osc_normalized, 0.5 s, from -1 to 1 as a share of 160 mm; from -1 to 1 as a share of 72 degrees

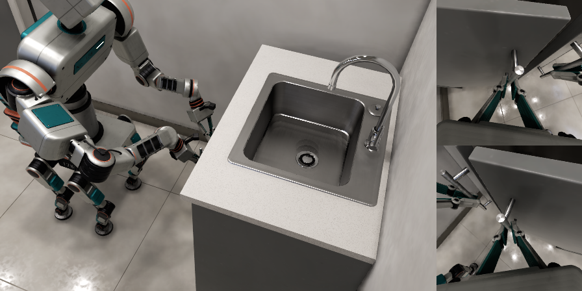R 635 9 443, 38 40 -83, 73 -69 0, 12. L 639 147 439, 51 -25 -82, -44 -90 0, 12. Camera 1108 -1067 1848, -23 63 -74, 93 36 2

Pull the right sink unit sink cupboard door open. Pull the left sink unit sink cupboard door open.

[-0.428, -0.234, -0.012, -0.003, -0.002, 0.140, 1.00, -0.432, 0.220, -0.002, -0.001, -0.003, -0.020, 1.00]
